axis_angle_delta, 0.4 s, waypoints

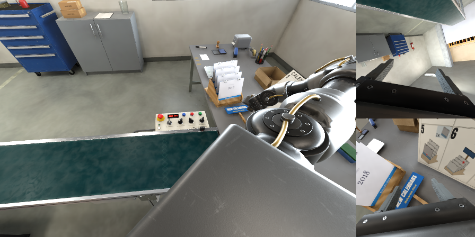R 221 -830 91, 23 -69 -69, -97 -15 -18, 80. L 586 222 384, 96 15 -22, -2 85 52, 110. Base. Head -46 49. Camera 104 -56 688, 46 -47 -75, -72 -70 0

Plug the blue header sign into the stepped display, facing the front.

right position: 0.6 -0.4 -1.9; rotation: 0.35 0.03 -0.94 17.5
left position: 0.0 0.0 0.0
